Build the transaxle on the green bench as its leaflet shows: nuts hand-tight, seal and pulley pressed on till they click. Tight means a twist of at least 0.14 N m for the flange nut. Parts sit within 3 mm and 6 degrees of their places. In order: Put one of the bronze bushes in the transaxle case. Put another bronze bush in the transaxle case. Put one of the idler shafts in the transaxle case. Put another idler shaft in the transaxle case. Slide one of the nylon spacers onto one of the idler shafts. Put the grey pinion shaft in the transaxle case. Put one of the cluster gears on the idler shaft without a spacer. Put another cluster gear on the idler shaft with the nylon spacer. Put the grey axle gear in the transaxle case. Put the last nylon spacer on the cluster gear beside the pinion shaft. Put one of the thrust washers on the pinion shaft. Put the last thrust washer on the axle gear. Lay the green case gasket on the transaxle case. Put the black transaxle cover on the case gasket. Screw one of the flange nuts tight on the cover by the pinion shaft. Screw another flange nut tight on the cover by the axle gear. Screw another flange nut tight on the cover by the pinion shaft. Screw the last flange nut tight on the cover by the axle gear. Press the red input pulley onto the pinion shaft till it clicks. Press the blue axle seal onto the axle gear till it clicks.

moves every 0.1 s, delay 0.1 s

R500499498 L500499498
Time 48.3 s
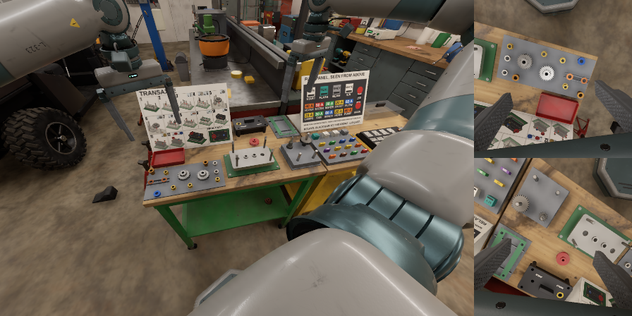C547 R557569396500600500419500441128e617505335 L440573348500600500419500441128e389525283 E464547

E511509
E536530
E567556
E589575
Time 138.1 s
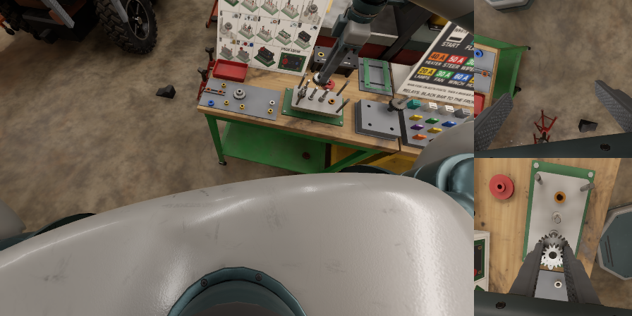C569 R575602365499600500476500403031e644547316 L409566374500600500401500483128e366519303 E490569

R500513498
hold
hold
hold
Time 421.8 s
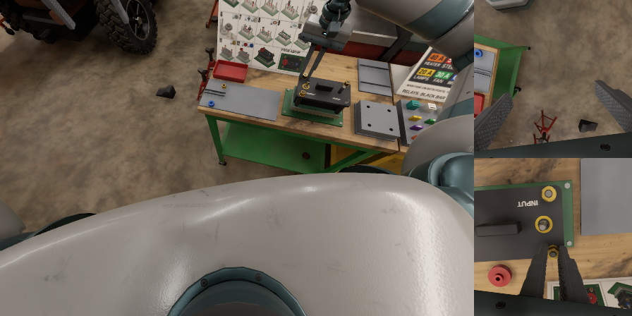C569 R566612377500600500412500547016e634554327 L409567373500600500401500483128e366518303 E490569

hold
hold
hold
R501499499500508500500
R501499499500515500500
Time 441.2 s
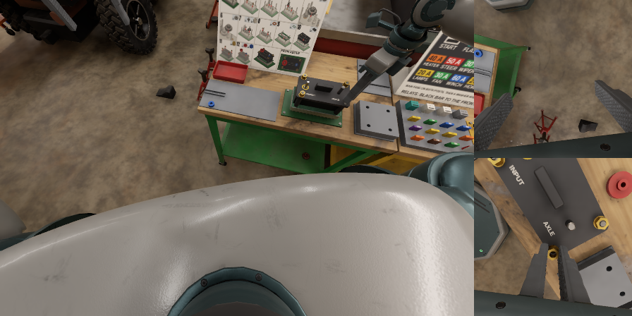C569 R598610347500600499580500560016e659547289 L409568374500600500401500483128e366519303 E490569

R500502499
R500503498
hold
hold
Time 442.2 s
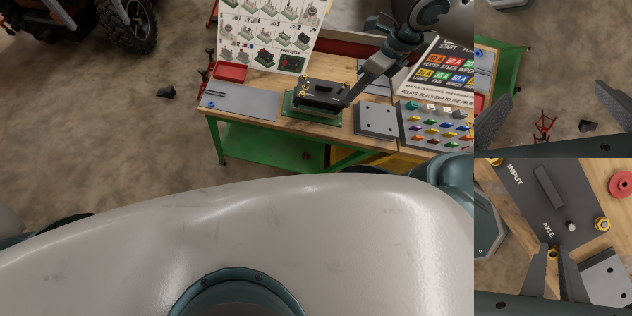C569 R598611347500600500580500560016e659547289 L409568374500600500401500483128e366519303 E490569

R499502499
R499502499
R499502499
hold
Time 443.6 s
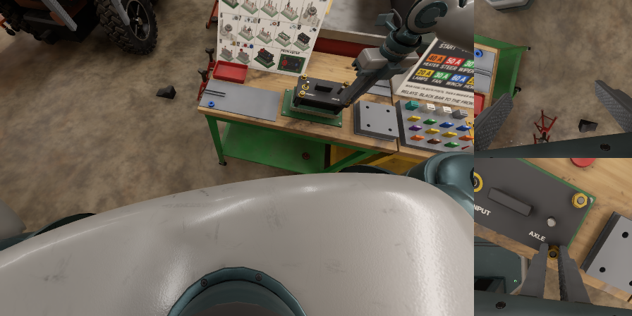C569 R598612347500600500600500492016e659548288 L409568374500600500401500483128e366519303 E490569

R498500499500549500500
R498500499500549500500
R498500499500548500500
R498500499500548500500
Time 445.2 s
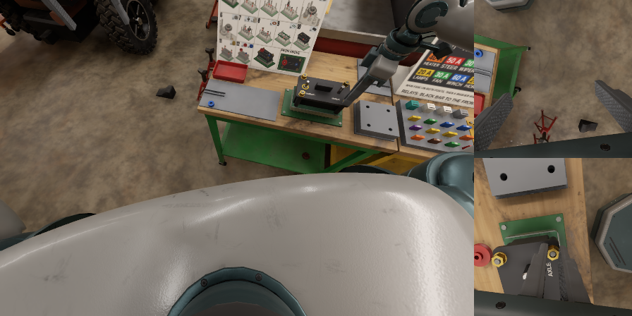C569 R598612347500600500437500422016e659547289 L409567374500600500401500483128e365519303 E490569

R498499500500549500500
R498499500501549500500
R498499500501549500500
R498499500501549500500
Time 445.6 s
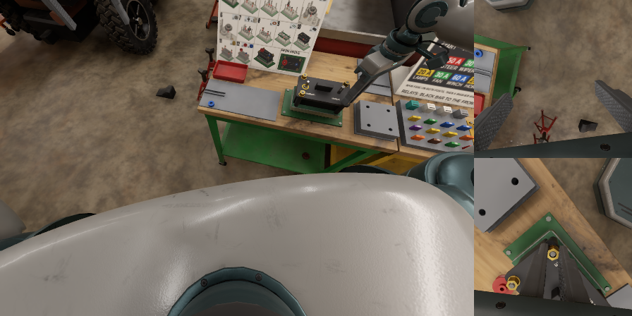C569 R598612347500600500406500466016e659548289 L409567374500600500401500483128e366519303 E490569

R498499500500549500500
R498499500500548500500
R498499500500548500500
R498499500501548500500
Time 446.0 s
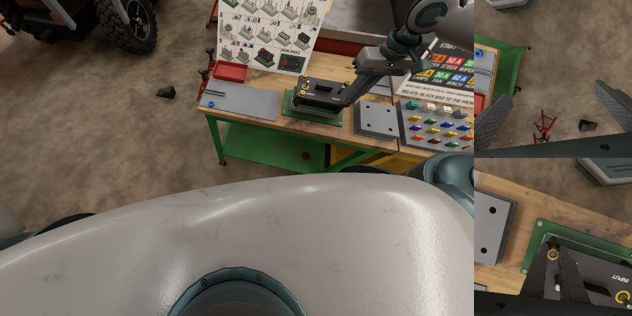C569 R598612347500600500401500513016e659548289 L409567374500600500401500483128e366519303 E490569

R498499500501549500500
R498499500500549500500e500498503
R499499500500549500500
R499499500500549500500
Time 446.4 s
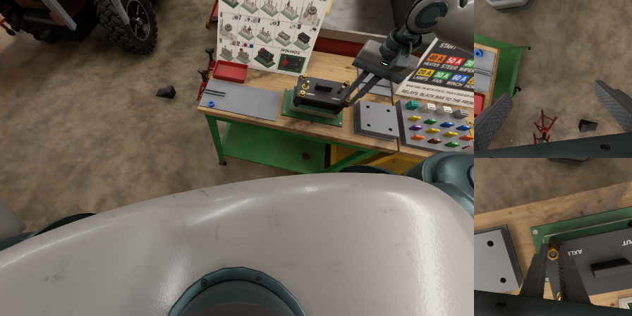C569 R598612347500600500422500562016e659548289 L409567374500600500401500483128e366519303 E490569

R499499500500549500500
R499499500500549500500
R498499500500549500500
R498499500500549500500
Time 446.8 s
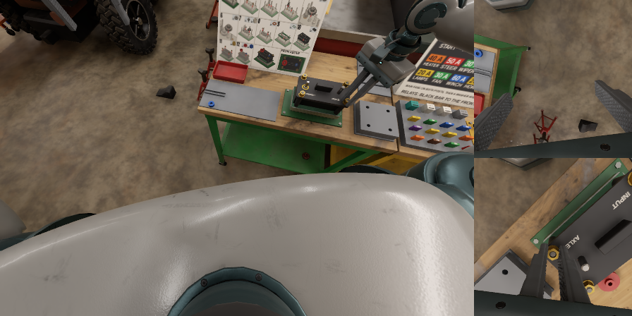C569 R598613347500600500465500594016e659548289 L409568374500600500401500483128e366519303 E490569

R498499500500548500500
R499499499500546500500
R499499499500533500500
R499499499500519500500
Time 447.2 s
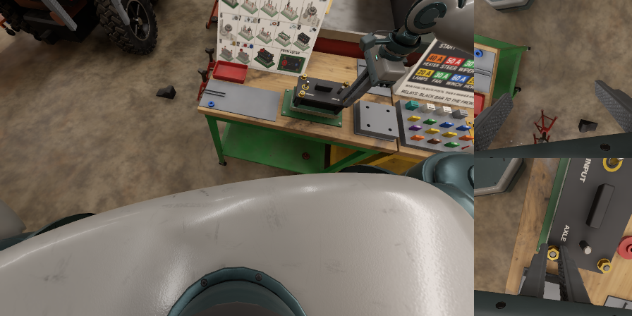C569 R598613347500600500518500598016e659548289 L409568374500600500401500483128e365519303 E490569

hold
hold
hold
hold
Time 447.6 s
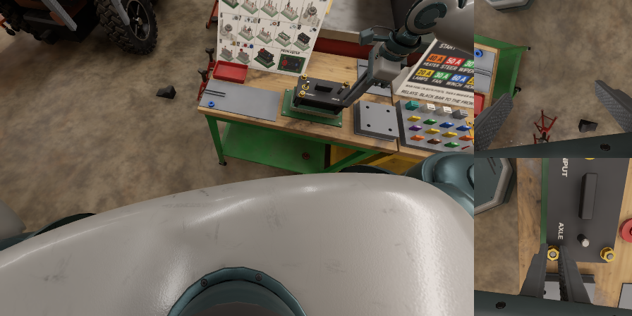C569 R598613347500600500534500594016e659548288 L409568374500600500401500483128e365519303 E490569

R499499499500500500515
R499499499500500500511
R499498499
hold
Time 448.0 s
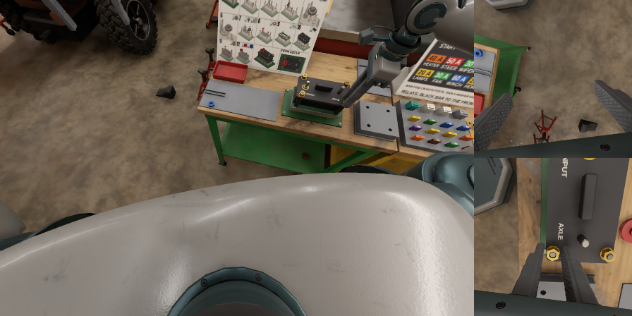C569 R598613347500600500534500594027e659548288 L409568374500600500401500483128e366519303 E490569

hold
hold
R499499499500488500500
R500499499500467500500
R500499499501446500500
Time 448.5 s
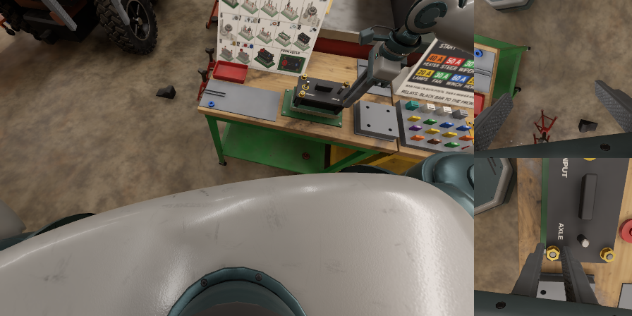C569 R598612347500600500532500595027e659548289 L409568374500600500401500483128e366519303 E490569

R500499499501434500500
R500499499501430500500e500498503
R499499499500429500500
R499498499500429500500
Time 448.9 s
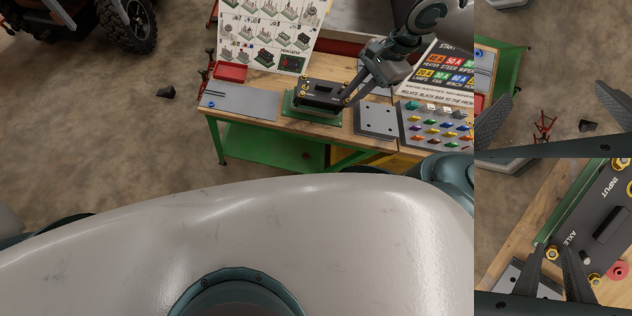C569 R598612347500600500468500595027e659548288 L409568374500600500401500483128e366519303 E490569

R499498499500429500500
R500499499500428499500
R500499499500428499500
R500499499500428500500
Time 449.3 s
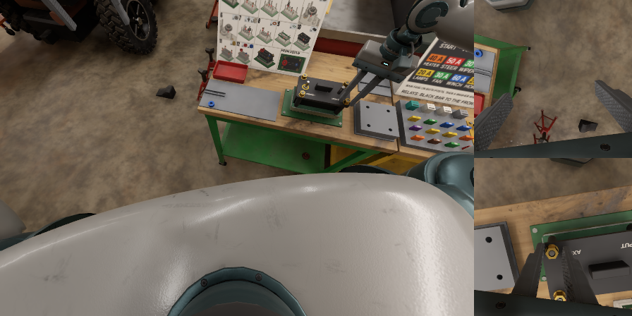C569 R598612348500600500410500543027e659548288 L409567374500600500401500483128e366519303 E490569

R499499499500429500500
R499499499500429500500
R499499499500429500500
R500499499500428500500e499498502 Le502501502
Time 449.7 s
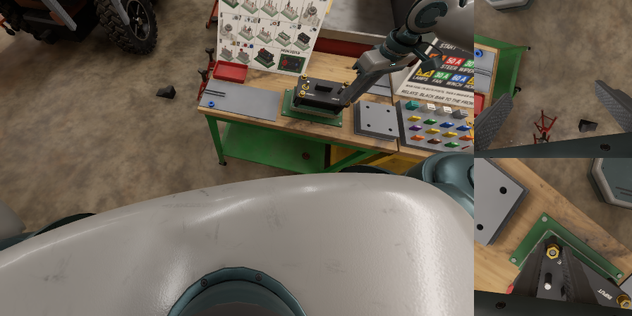C569 R598612348500600500406500465027e659548289 L409567374500600500401500483128e366519303 E490569

R500498499500428500500
R500498499501428500500
R499499499501429500500
R499499498500429500500
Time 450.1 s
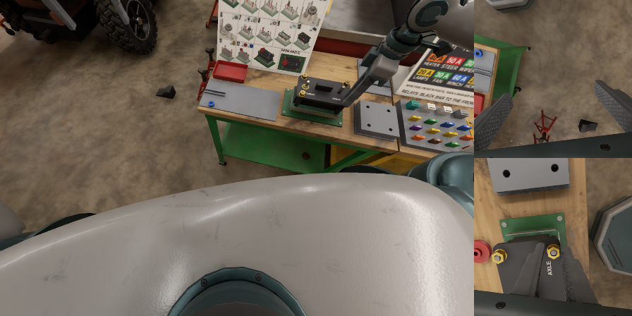C569 R598612348500600500461500408027e659547289 L409567374500600500401500483128e366519303 E490569

R499499498500429500500
R499499499500428500500
R500499499500428500500
R500499499500428500500
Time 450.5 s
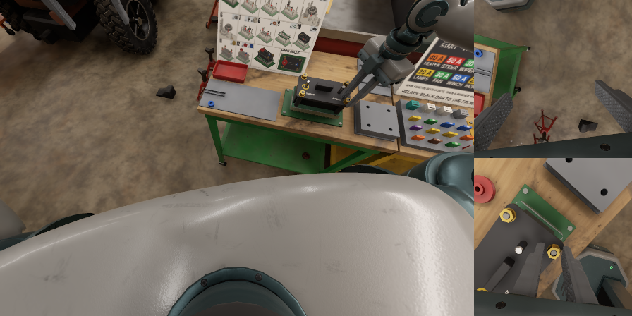C569 R598612347500600500539500408027e659547289 L409567374500600500401500483128e366519303 E490569

R500499499500429500500
R499499499501429500500
R499499499501429500500e500498502
R499499499500440500500
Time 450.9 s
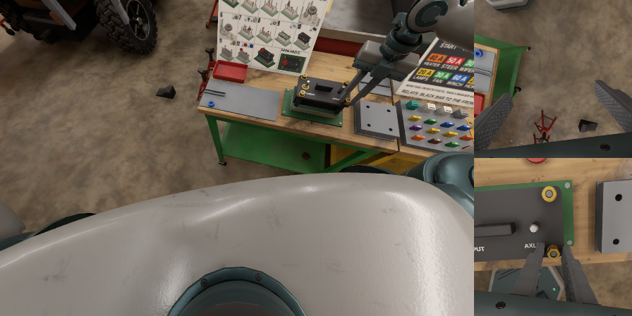C569 R598612347500600500596500474027e659548289 L409567374500600500401500483128e366518303 E490569

R499499499500461500500
hold
hold
hold
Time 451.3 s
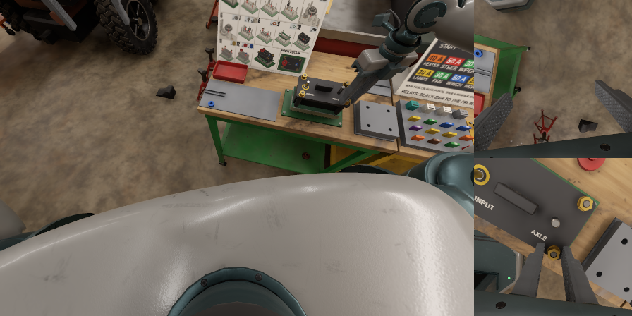C569 R598612347500600500599500517027e659548289 L409568374500600500401500483128e366519303 E490569

hold
R500499498500500500495
R501499498500500500473
hold
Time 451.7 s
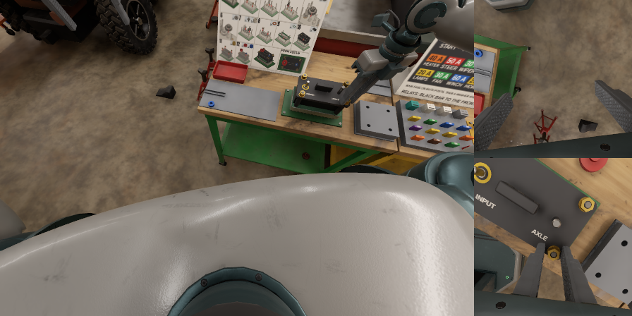C569 R598612347500600500598500517016e659548289 L409567374500600500401500483128e366519303 E490569

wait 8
R499500498
R499501498500503500500
R499501498500519500500
R499501498500536500500
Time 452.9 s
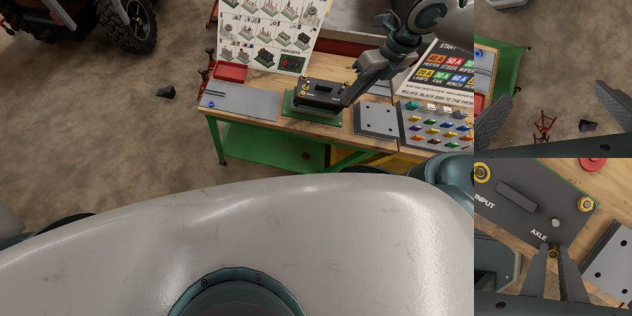C569 R598612347500600500599500516016e659548288 L409567374500600500401500483128e366519303 E490569

R499500498500550500500
R499500498500556500500
R500500498500558500500
R500500498500559500500
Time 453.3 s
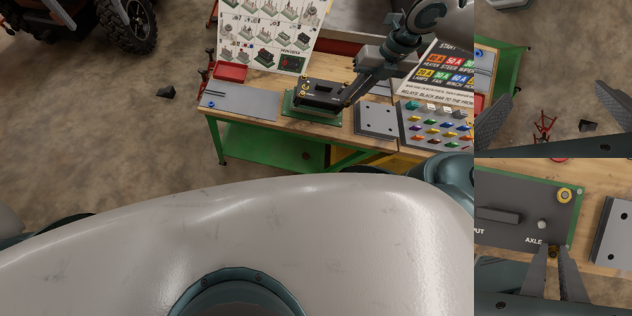C569 R598612347500600500596500472016e659548288 L409568374500600500401500483128e366519303 E490569

R499500498500559500500
R499500498500559500500
R499500498500558500500
R499500498500558500500
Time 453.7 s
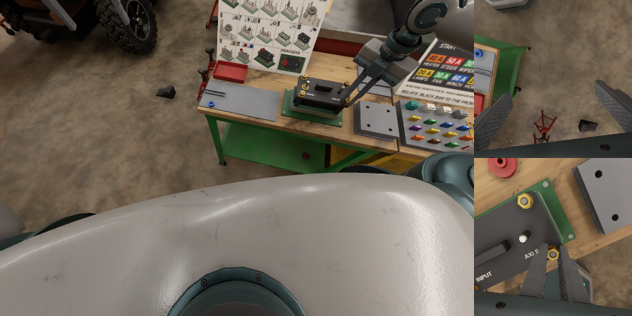C569 R598612347500600500559500419016e659548288 L409567374500600500401500483128e366519303 E490569

R499500498500558500500
R499500498500559500500e500497501 Le502501502
R499500498500559500500
R499500499500559500500
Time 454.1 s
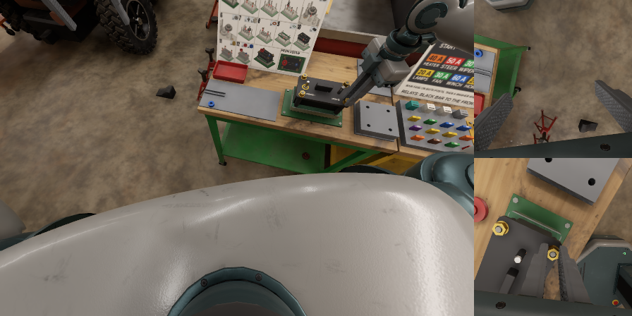C569 R598612347500600500489500401016e659547288 L409567374500600500401500483128e366519303 E490569

R499500499500558500500
R499500499500558500500
R499500500500558500500
R499500500500559500500
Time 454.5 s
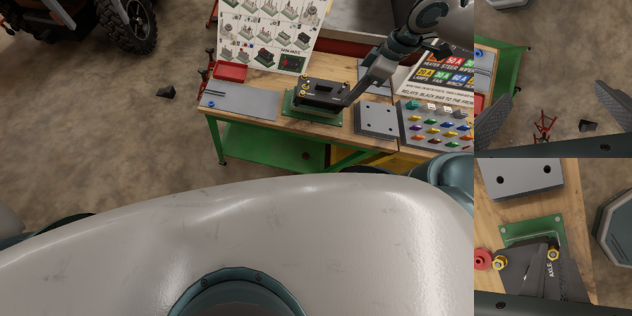C569 R598612347500600500437500422016e659547288 L409567374500600500401500483128e366518303 E490569

R499500500500559500500
R499499500500558500500
R499499500500558500500
R499499500500558500500
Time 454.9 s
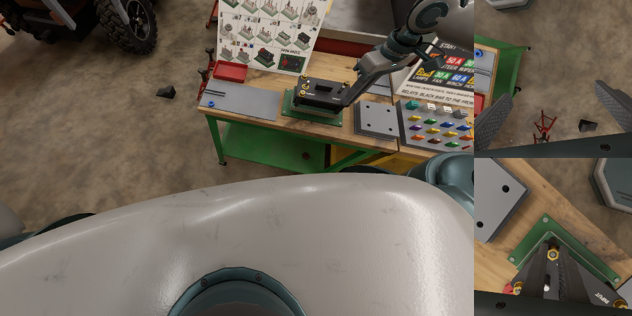C569 R598612347500600500403500477016e659547288 L409567374500600500401500483128e366518303 E490569

R499499500500559499500
R500499500500559499500
R500499500500558500500
R500499500500558500500
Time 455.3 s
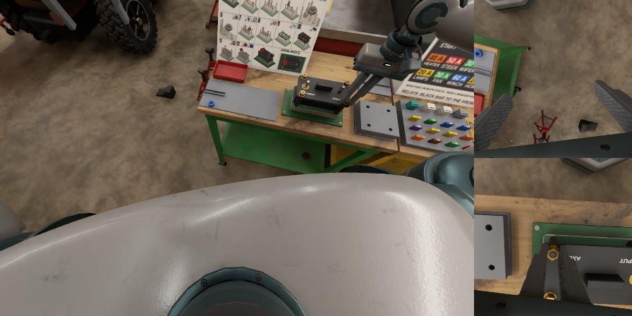C569 R598612347500600500409500541016e659548288 L409567374500600500401500483128e366518303 E490569

R500499500500558500500
R500499500500558500500e500498503
R500499500500558500500
R500499500500558499500
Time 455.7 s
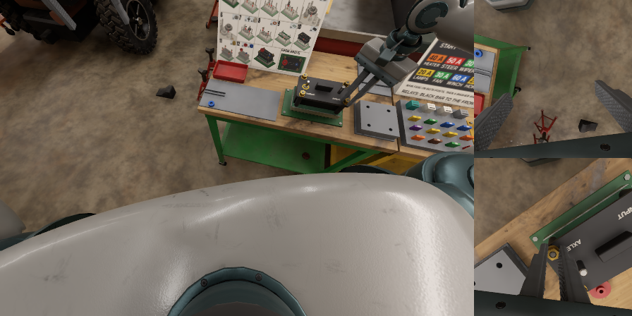C569 R598612347500600500452500588016e659548288 L409567374500600500401500483128e366518303 E490569

R500499499500558499500
R501499499500555499500
R501499499500540500500
R501499499500523500500
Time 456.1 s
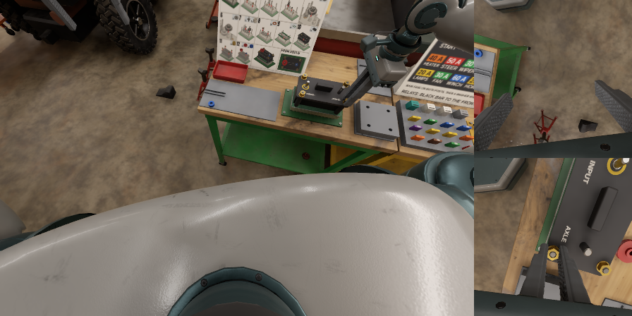C569 R598613347500600500522500598016e659548288 L409567374500600500401500483128e366519303 E490569

hold
hold
hold
hold
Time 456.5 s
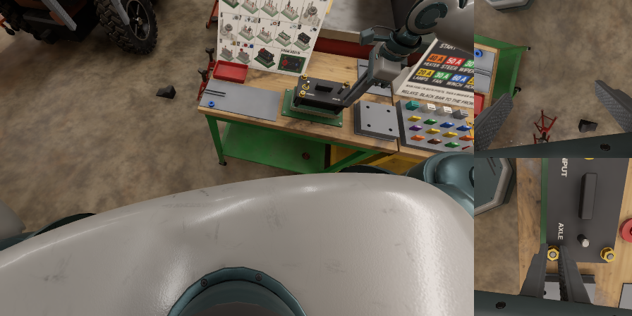C569 R598613347500600500535500594016e659548288 L409567374500600500401500483128e366519303 E490569

R500498498500499499515
R500498498500499499511
hold
hold
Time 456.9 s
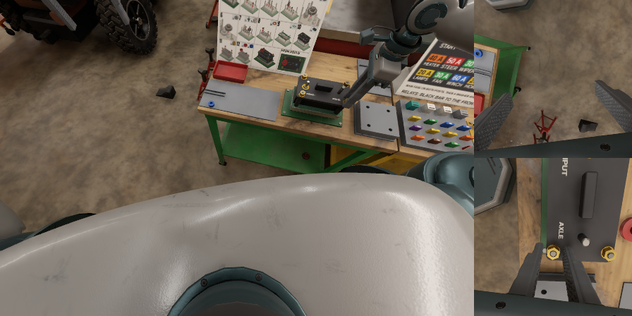C569 R598612347500600500535500594031e659548288 L409567374500600500401500483128e366519303 E490569

hold
hold
R500499499500488500500
R500499499500467500500
R500499499500446501500
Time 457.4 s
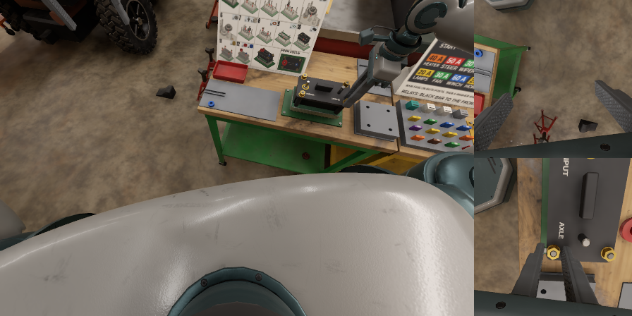C569 R598612347501600500532500595027e659548288 L409567374500600500401500483128e366519303 E490569

R500499499500434501500
R500499499500430500500
R499499499500429500500
R499499499501429500500e500498503
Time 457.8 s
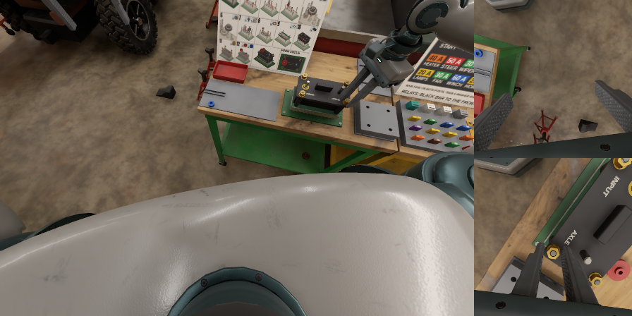C569 R598612347500600500468500595027e659548288 L409567374500600500401500483128e366519303 E490569

R499499499500429500500
R500499499500428500500
R500499499500428500500
R500499499500428500500
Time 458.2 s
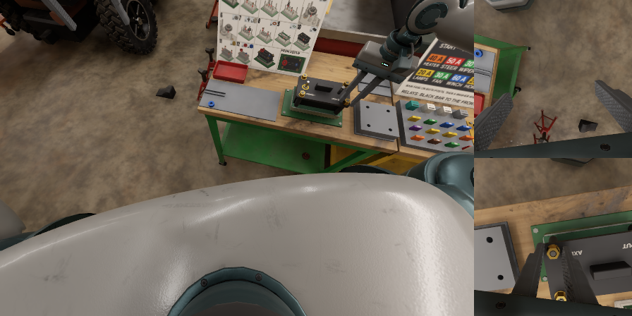C569 R598612347500600500410500543027e659548288 L409567374500600500401500483128e366519303 E490569

R499499499500429500500
R499499499500429500500
R499499499500429500500
R499499499500428500500
